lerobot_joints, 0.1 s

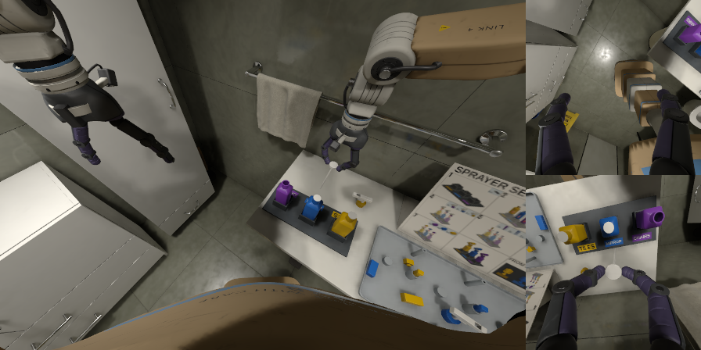R joints 113 22 -118 89 -71 21 112, 436 -231 283, 0 0 -100, 74 68 0, 22, tips 0 -20 146, 0 19 147. L joints 146 31 -124 113 -71 42 -105, 343 257 426, 0 0 -100, 0 -100 0, 126, tips 0 75 146, 0 -74 147. Torso joints 625. Base. Camera 91 -2 687, 61 -2 -79, -3 -100 0
{"right_j1.pos": 113.0, "right_j2.pos": 22.4, "right_j3.pos": -118.3, "right_j4.pos": 88.8, "right_j5.pos": -71.4, "right_j6.pos": 21.2, "right_j7.pos": 112.0, "right_grip.pos": 18, "right_thumb_x.pos": 0.0, "right_thumb_y.pos": -20.0, "right_thumb_z.pos": 145.9, "right_index_x.pos": 0.0, "right_index_y.pos": 18.9, "right_index_z.pos": 146.8, "left_j1.pos": 145.7, "left_j2.pos": 30.7, "left_j3.pos": -123.9, "left_j4.pos": 113.2, "left_j5.pos": -70.7, "left_j6.pos": 41.5, "left_j7.pos": -104.6, "left_grip.pos": 100, "left_thumb_x.pos": 0.0, "left_thumb_y.pos": 74.6, "left_thumb_z.pos": 146.0, "left_index_x.pos": 0.0, "left_index_y.pos": -74.1, "left_index_z.pos": 146.5, "t1.pos": 625.2, "forward.pos": 0.0, "left.pos": 0.0, "turn_left.pos": 0.0}

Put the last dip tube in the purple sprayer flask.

{"right_j1.pos": 114.2, "right_j2.pos": 13.2, "right_j3.pos": -116.4, "right_j4.pos": 82.2, "right_j5.pos": -72.7, "right_j6.pos": 25.7, "right_j7.pos": 107.3, "right_grip.pos": 6, "right_thumb_x.pos": 0.0, "right_thumb_y.pos": -17.2, "right_thumb_z.pos": 145.7, "right_index_x.pos": 0.0, "right_index_y.pos": 14.2, "right_index_z.pos": 145.6, "left_j1.pos": 145.7, "left_j2.pos": 30.7, "left_j3.pos": -123.9, "left_j4.pos": 113.3, "left_j5.pos": -70.7, "left_j6.pos": 41.5, "left_j7.pos": -104.6, "left_grip.pos": 100, "left_thumb_x.pos": 0.0, "left_thumb_y.pos": 74.6, "left_thumb_z.pos": 146.0, "left_index_x.pos": 0.0, "left_index_y.pos": -74.1, "left_index_z.pos": 146.5, "t1.pos": 625.2, "forward.pos": 0.0, "left.pos": 0.0, "turn_left.pos": 0.0}
